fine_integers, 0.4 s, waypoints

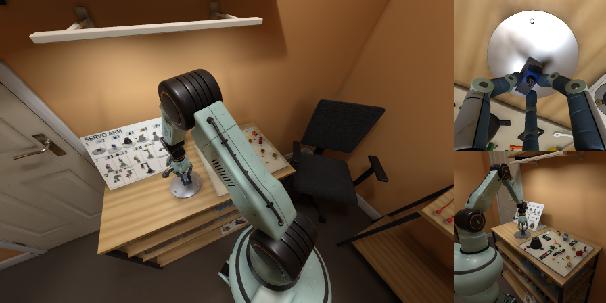R 481 -28 864, -4 1 -100, 91 -41 -4, 23, tips 0 -21 147, 15 11 145, -15 11 145. Base. Head -48 48. Camera 23 151 1553, 45 -50 -74, -74 -67 0
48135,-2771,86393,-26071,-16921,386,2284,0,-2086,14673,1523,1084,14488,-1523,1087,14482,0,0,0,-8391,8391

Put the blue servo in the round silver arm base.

48151,-2771,85529,-26073,-16922,379,794,0,-1320,14376,1142,604,14246,-1087,651,14318,-9,-12,0,-8389,8391
